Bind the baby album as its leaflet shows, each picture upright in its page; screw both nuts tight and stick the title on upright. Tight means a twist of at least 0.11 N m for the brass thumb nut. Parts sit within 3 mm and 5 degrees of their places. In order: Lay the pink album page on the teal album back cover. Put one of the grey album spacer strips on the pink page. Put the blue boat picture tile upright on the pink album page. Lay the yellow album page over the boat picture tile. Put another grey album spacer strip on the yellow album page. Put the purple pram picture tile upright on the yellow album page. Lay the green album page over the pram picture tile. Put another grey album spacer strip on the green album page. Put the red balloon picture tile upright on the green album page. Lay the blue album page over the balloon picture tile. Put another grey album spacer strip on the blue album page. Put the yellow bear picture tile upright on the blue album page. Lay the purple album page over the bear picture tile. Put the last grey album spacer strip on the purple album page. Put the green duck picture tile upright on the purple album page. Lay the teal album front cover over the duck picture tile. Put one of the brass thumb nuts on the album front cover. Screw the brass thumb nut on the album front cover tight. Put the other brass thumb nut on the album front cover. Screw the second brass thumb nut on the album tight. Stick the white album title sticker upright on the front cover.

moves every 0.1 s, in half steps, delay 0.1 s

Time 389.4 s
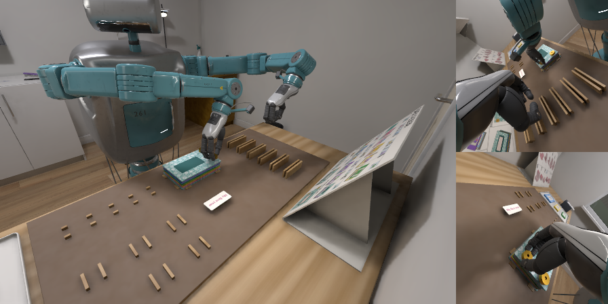C531 R493589400500600500447500416017t516530624i524563625m506561626e445531388 L544570423500600500570500572002t518465606i518441608m506456574e535531502

R500498500500460500500t500498500i500502500m500502500e486500474
R500500500500432500500t500498500i500502500m500502500
R500502500500408500500t500497500i500503500m500504500e468498442
R500500500500396500500t499494500i500506500m500509500
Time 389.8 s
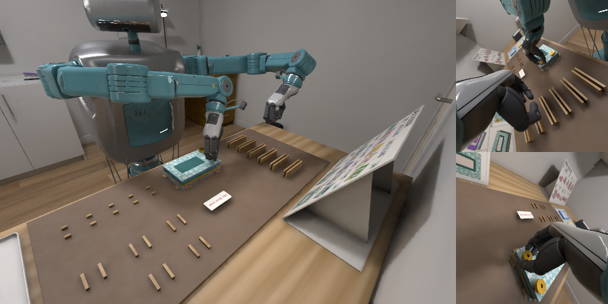C531 R493589400500600500483500401022t516527624i524565625m506564626e442530383 L544570424500600500570500572002t518465606i518441608m506456574e535531502

R500500500500394500500m500507500e454498430
R499500498500394500500t500497500
R500500500501396502500
R500498500501396502500i500501500
